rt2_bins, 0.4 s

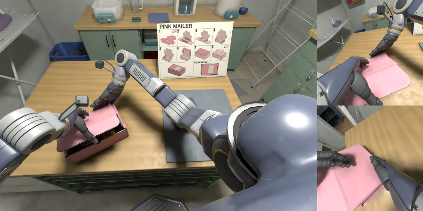R 507 -52 956, -78 37 -50, 62 53 -58, 32, tips 55 104 75, 27 147 93, 4 155 100, -18 146 96, -40 124 83. L 446 25 1015, -7 -30 -95, -100 -1 8, 96, tips 15 22 119, 21 -110 122, 4 -110 123, -13 -111 119, -28 -109 99. Base. Head -32 52. Camera 97 -39 1472, 52 -33 -79, -53 -85 0

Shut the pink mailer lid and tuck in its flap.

0 128 128 128 128 128 128 210 128 128 128 128 127 129 128 128 127 128 126 129 128 128 128 132 128 126 128 128 128 0 128 128 128 128 128 128 128 128 128 128 128 128 128 128 128 128 128 128 128 128
